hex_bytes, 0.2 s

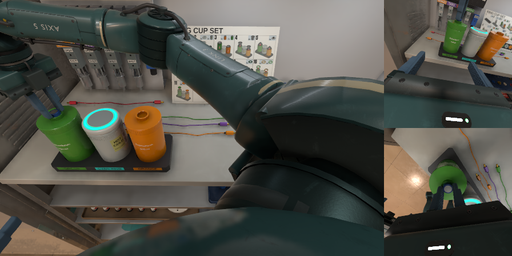R -353 287 344, 0 100 0, 44 0 90, 22. L -384 351 97, 1 18 98, 100 0 -1, 105. Base. Head -48 46. Camera 478, 0 72 70, 100 0 0

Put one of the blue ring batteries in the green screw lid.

7FC806827800800800E238008008008008008000B3800800800800800
